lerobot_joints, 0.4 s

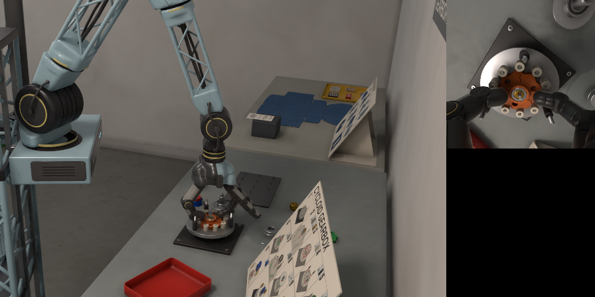R joints 30 28 13 133 -17 20 -13, 497 -148 58, 0 0 -100, 98 18 0, 35, tips 0 -30 158, 30 124 157, 0 28 160, -30 122 159. Torso joints 542. Camera 334 -1448 792, 13 92 -37, 99 -12 5
{"j1.pos": 30.0, "j2.pos": 28.0, "j3.pos": 12.7, "j4.pos": 133.3, "j5.pos": -17.1, "j6.pos": 20.1, "j7.pos": -12.9, "grip.pos": 23, "thumb_x.pos": 0.0, "thumb_y.pos": -30.4, "thumb_z.pos": 157.9, "index_x.pos": 30.3, "index_y.pos": 124.3, "index_z.pos": 157.1, "middle_x.pos": 0.0, "middle_y.pos": 28.3, "middle_z.pos": 159.8, "ring_x.pos": -30.3, "ring_y.pos": 122.4, "ring_z.pos": 159.1, "t1.pos": 542.3}

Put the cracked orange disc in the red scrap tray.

{"j1.pos": 30.2, "j2.pos": 28.0, "j3.pos": 12.6, "j4.pos": 133.2, "j5.pos": -17.1, "j6.pos": 20.1, "j7.pos": -13.0, "grip.pos": 17, "thumb_x.pos": 0.0, "thumb_y.pos": -25.4, "thumb_z.pos": 157.9, "index_x.pos": 30.3, "index_y.pos": 124.5, "index_z.pos": 156.9, "middle_x.pos": 0.0, "middle_y.pos": 23.3, "middle_z.pos": 159.8, "ring_x.pos": -30.3, "ring_y.pos": 125.0, "ring_z.pos": 156.6, "t1.pos": 542.2}
